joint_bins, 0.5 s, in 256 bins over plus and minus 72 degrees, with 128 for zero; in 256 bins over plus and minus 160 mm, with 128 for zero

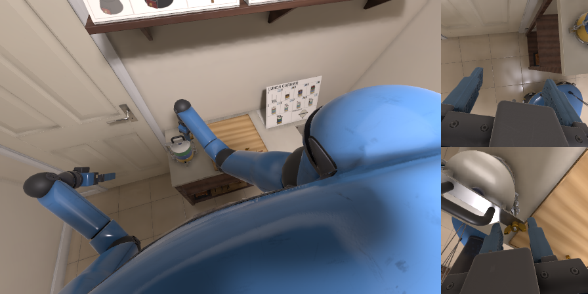R joints -10 30 73 0 -103 -23, 603 -126 205, 0 1 -100, 54 -84 -1, 40. L joints 22 14 107 20 -103 -43, 549 323 278, 38 -20 -90, -48 -88 0, 94. Torso joints 806. Base. Camera 88 -33 935, 43 -24 -87, -49 -87 0

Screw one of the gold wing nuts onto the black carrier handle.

128 128 128 128 128 128 77 128 128 128 128 128 128 255 128 128 128 128
